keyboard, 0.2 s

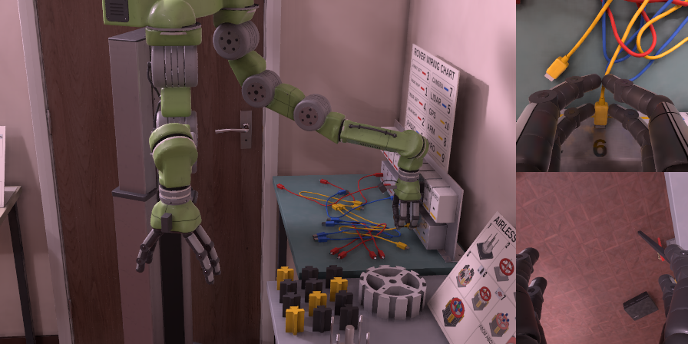R -153 654 1141, 0 100 0, 96 0 -29, 126, tips 18 -74 147, 18 74 147, -18 74 147, -18 -74 147. L 449 866 1788, 0 100 2, -10 -2 99, 0, tips 19 7 147, 18 -9 146, -18 -15 147, -18 14 147. Base. Camera 918, 0 37 93, 100 -1 0

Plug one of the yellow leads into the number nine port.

L> thumb 0 -1 0 index 0 2 0 middle 0 -2 0 ring 0 2 0
